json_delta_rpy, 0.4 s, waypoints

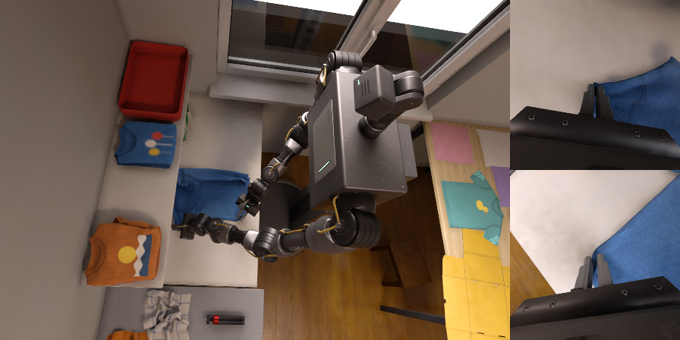R 319 125 18, 30 48 -82, 85 -53 0, 10. L 606 193 18, 54 -3 -84, -5 -100 0, 6. Base. Camera 443 387 1434, -12 -34 -93, -99 -4 14

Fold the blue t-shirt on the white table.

{"right": {"position": {"x": 2.5, "y": -2.3, "z": -2.0}, "rotation": {"roll": -0.4, "pitch": 0.2, "yaw": 0.0}, "grip": 0.05}, "left": {"position": {"x": 0.1, "y": -3.3, "z": -1.1}, "rotation": {"roll": 0.0, "pitch": -0.1, "yaw": 0.0}, "grip": 0.00}, "base": {"forward": 0.2, "left": 0.0, "turn_left": 0.0}}
